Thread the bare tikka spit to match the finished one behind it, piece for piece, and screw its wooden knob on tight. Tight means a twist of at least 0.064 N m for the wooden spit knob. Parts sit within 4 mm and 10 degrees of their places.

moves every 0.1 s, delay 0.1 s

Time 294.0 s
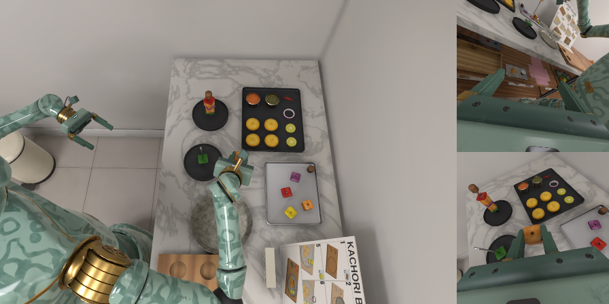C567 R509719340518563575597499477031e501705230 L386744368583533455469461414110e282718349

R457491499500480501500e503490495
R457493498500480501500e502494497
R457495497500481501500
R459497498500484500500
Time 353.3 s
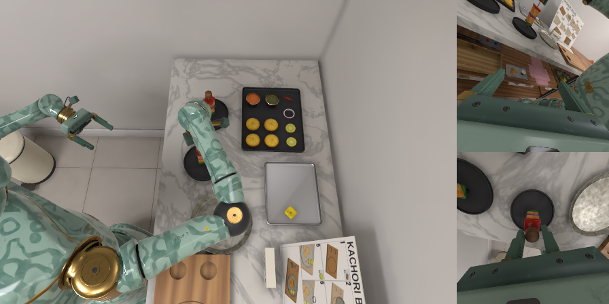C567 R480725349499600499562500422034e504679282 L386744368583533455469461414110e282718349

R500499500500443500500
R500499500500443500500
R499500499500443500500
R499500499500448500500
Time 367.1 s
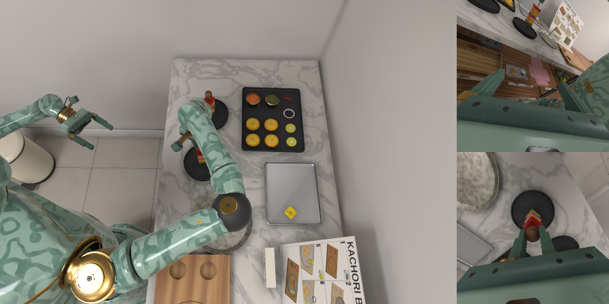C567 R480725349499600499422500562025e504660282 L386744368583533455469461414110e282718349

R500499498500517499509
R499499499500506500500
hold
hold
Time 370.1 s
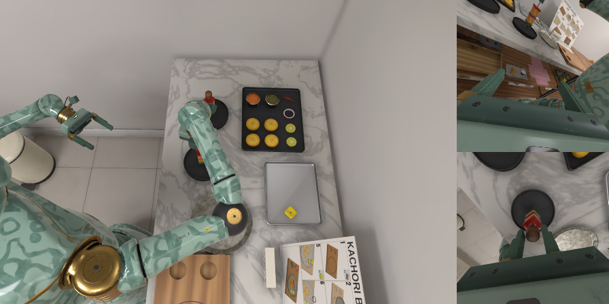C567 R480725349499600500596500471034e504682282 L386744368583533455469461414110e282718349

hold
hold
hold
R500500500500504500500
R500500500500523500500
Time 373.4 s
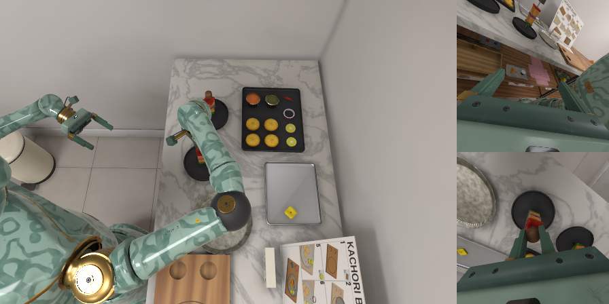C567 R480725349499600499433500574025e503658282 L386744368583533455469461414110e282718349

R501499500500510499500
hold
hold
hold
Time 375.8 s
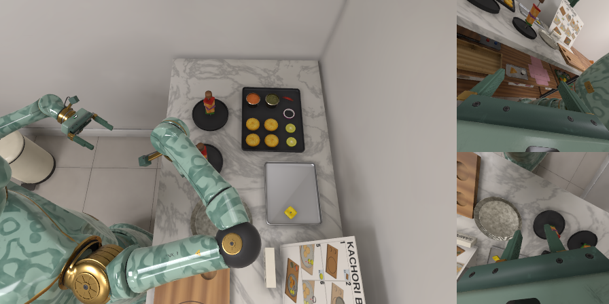C567 R468707324500600499442501581046e507648263 L386744368583533455469461414110e282718349

hold
hold
hold
hold
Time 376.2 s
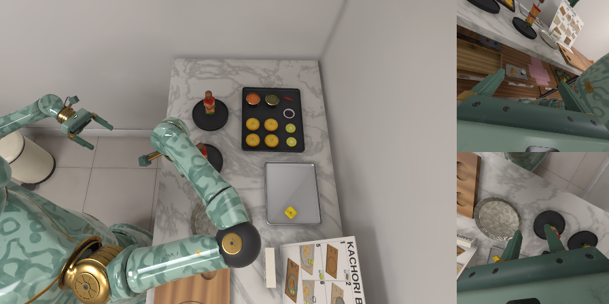C567 R468707324500600499442501581046e507648263 L386744368583533455469461414110e282718349

hold
hold
hold
hold
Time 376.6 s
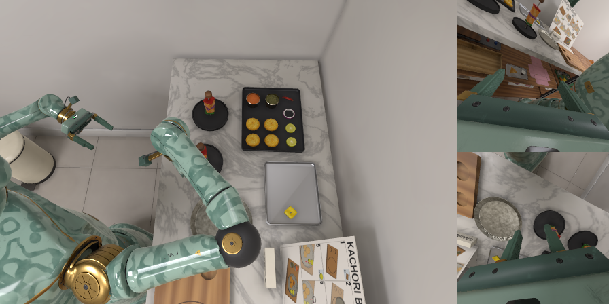C567 R468707324500600499442501581046e507648263 L386744368583533455469461414110e282718349

done
